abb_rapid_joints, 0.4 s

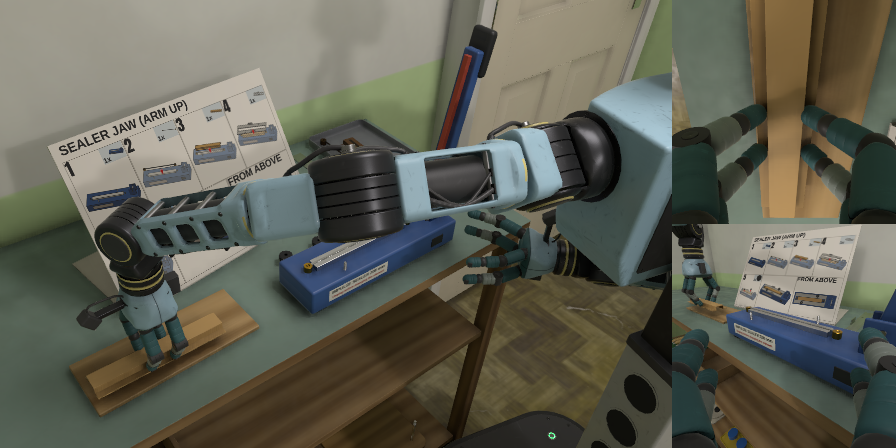R joints -29 11 -65 118 -67 -8 135, 205 196 93, 56 83 -2, 83 -56 1, 112, tips 19 -66 131, 19 66 131, -19 66 131, -19 -66 131. L joints 41 106 -78 64 -61 65 -30, 217 731 45, 0 0 -100, 96 29 0, 25, tips 19 20 130, 19 -21 131, -19 -22 131, -19 23 131. Torso joints 653. Base. Camera -430 750 757, 71 -33 -62, -39 -92 4
T_ROB_R: MoveAbsJ [-28.8,11.1,-65.4,117.7,-67.4,-8.2,135.3], vmax, fine, tool0;
T_ROB_R: g_MoveTo 111.7;
T_ROB_R: Set_thumb [18.6,-65.9,131.1];
T_ROB_R: Set_index [18.6,65.7,131.2];
T_ROB_R: Set_middle [-18.6,65.7,131.2];
T_ROB_R: Set_ring [-18.6,-65.8,131.2];
T_ROB_L: MoveAbsJ [41.3,106.2,-78.0,64.4,-61.3,64.7,-29.8], vmax, fine, tool0;
T_ROB_L: g_MoveTo 24.9;
T_ROB_L: Set_thumb [18.6,19.9,129.8];
T_ROB_L: Set_index [18.6,-21.2,131.1];
T_ROB_L: Set_middle [-18.6,-21.8,131.1];
T_ROB_L: Set_ring [-18.6,22.6,131.0];
Set_torso [653.2];
Set_base [0.0,0.0,0.0];

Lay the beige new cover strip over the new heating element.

T_ROB_R: Set_thumb [18.6,-65.8,131.2];
T_ROB_R: Set_ring [-18.6,-65.7,131.2];
T_ROB_L: MoveAbsJ [41.3,107.0,-77.2,65.4,-61.7,65.4,-29.3], vmax, fine, tool0;
T_ROB_L: g_MoveTo 10.5;
T_ROB_L: Set_thumb [18.6,10.2,126.4];
T_ROB_L: Set_index [18.6,-1.2,123.1];
T_ROB_L: Set_middle [-18.6,-3.3,124.1];
T_ROB_L: Set_ring [-18.6,2.7,123.4];
Set_base [-0.1,0.0,0.0];
